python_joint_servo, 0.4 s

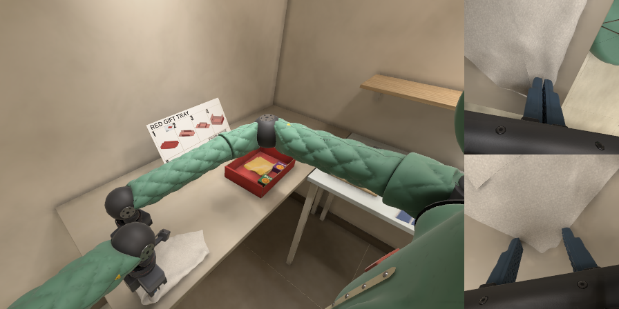R joints 85 -1 -99 89 85 -81 -116, 654 297 24, 0 0 -100, -44 90 0, 54. L joints 83 73 -99 139 -104 82 -8, 497 313 47, -1 0 -100, -97 -26 0, 2. Torso joints 625. Base. Camera 150 326 701, 64 -50 -58, -60 -80 3
right.servo_j([1.483, -0.010, -1.729, 1.545, 1.479, -1.406, -2.032])
right.gripper.move(0.054)
left.servo_j([1.441, 1.266, -1.719, 2.419, -1.808, 1.426, -0.137])
left.gripper.move(0.002)
torso.move(0.625)
base.move(0.000, 0.000, 0.000)

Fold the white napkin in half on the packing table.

right.servo_j([1.470, -0.010, -1.737, 1.543, 1.467, -1.396, -2.032])
right.gripper.move(0.050)
left.servo_j([1.442, 1.266, -1.719, 2.419, -1.808, 1.426, -0.138])
left.gripper.move(0.003)
